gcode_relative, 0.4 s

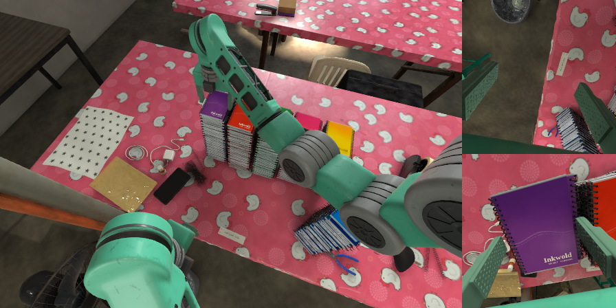R 489 -476 1030, 0 -1 -100, -99 -13 1, 94. L 330 -11 1090, 0 0 -100, 0 -100 0, 104. Base. Camera 227 -57 1601, 20 -41 -89, -90 -44 0

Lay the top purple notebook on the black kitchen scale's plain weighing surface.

T1 G91 G1 X-0.1 Y0.0 Z-1.7 A0.0 B0.0 C0.0 S81.0
